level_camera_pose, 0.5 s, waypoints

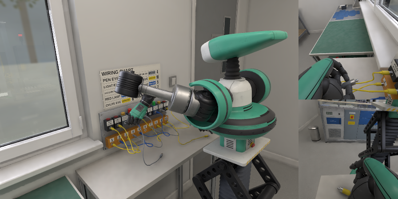R 398 604 1273, 50 85 18, 34 0 -94, 71, tips 15 -12 123, 15 104 124, 6 44 74, -10 40 66, -21 39 60. L -127 411 985, -37 88 28, 45 -9 89, 2, tips 17 -34 106, 18 -57 108, 7 -45 63, -10 -43 56, -22 -42 51. Base. Camera 666, -1 27 96, 100 5 0
R600651568550585518534500406071t500500500i500500500m500500500r500500500l500500500 L468603496463588528545491589002t500500500i500500500m500500500r500500500l500500500 B500500500

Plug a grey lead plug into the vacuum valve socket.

Ri500502499 L467608516479590537568486572000t500497499i501505497l500500501
